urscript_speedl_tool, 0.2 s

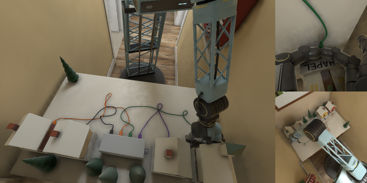R 327 651 118, 22 92 -33, 96 -27 -11, 0, tips 0 -12 155, 30 94 176, 0 6 158, -30 95 177. Base. Camera 676, 2 84 54, 100 -2 0

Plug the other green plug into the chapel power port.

speedl(in_tool([-0.003, 0.000, 0.004, 0.00, 0.00, 0.00]), a=5)
rq_move(255)
set_thumb([0.000, -0.010, 0.015])
set_index([0.000, 0.000, 0.000])
set_middle([0.000, 0.015, 0.016])
set_ring([0.000, -0.005, 0.000])
set_base([0.000, 0.000, 0.00])
